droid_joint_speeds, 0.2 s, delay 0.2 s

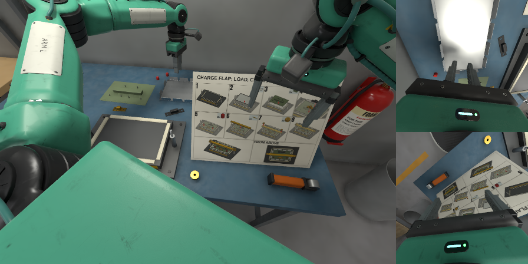R joints 91 13 -63 111 -78 115 -79, 424 7 1133, 0 0 -100, 0 100 0, 110. L joints 110 49 -122 70 111 -86 -63, 662 459 970, -14 -3 -99, -97 -20 14, 26. Torso joints 605. Base. Head 30 53. Camera 120 39 1387, 52 30 -80, 50 -87 0

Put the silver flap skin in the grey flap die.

[0.00, 0.00, 0.00, 0.01, 0.00, 0.00, 0.01, 0.00, -0.25, -0.19, 0.08, -0.47, 0.07, -0.01, -0.08, 0.77, 0.000, 0.000, 0.000, 0.00, 0.00, 0.00]
